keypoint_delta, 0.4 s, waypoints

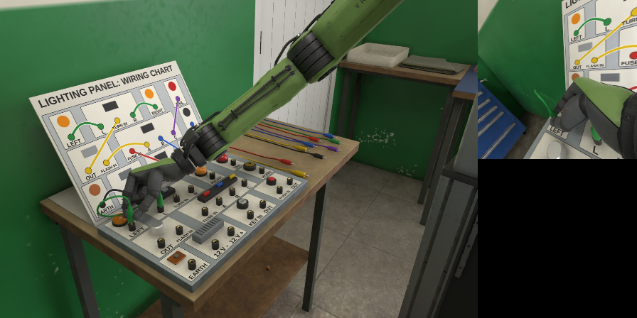R -215 453 618, -27 59 -76, -93 2 36, 1, tips 15 35 124, 16 57 126, 7 45 62, -11 44 55. Camera 1332, 0 47 88, 100 -1 0

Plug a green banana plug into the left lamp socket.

R502509501494499501503499499t503525490i505473488r500500500
